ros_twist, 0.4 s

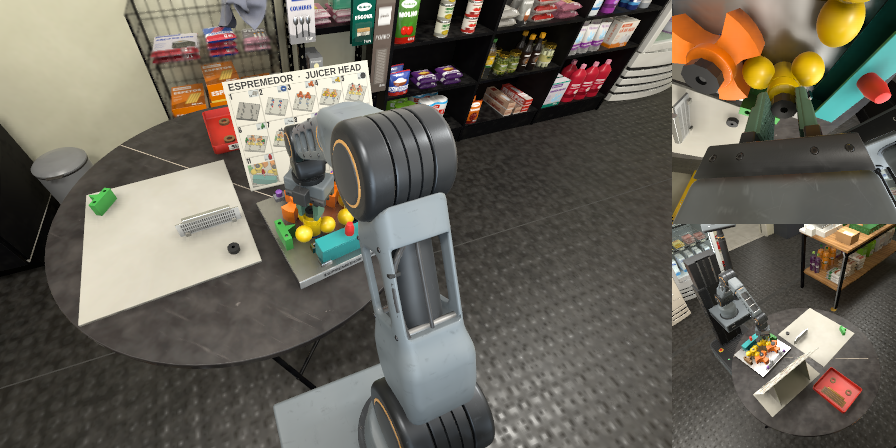R 530 13 115, 0 0 -100, -71 -71 0, 28. Base. Head -20 49. Camera 13 140 665, 62 -23 -75, -34 -94 0

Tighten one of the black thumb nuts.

twist: {linear: {x: 0.000, y: 0.002, z: 0.000}, angular: {x: 0.00, y: 0.00, z: -1.88}}
gripper: {position: 0.000}
cmd_vel: {linear: {x: 0.000, y: 0.000}, angular: {z: 0.000}}
head: {pan: 0.00, tilt: 0.00}
